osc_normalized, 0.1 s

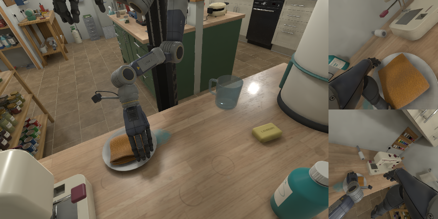R 518 62 426, 0 0 -100, 100 0 0, 96, tips 15 -12 123, 21 106 124, 4 106 125, -13 107 122, -28 104 102. L 623 166 30, 3 2 -100, -81 -58 -3, 96, tips 15 27 114, 21 -120 115, 4 -120 116, -12 -121 113, -28 -115 94. Camera 917 421 487, -70 -31 -65, -33 94 -10

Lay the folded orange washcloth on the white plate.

[0.000, 0.000, 0.000, 0.000, 0.000, 0.000, -1.00, 0.000, 0.000, 0.000, 0.000, 0.000, 0.000, 0.000, 0.000, 0.000, 0.000, 0.000, 0.000, 0.000, 0.000, 0.000, 0.002, 0.002, -0.010, 0.000, 0.000, 0.000, -1.00, 0.000, 0.000, 0.000, 0.000, 0.000, 0.000, 0.000, 0.000, 0.000, 0.000, 0.000, 0.000, 0.000, 0.000, 0.000]
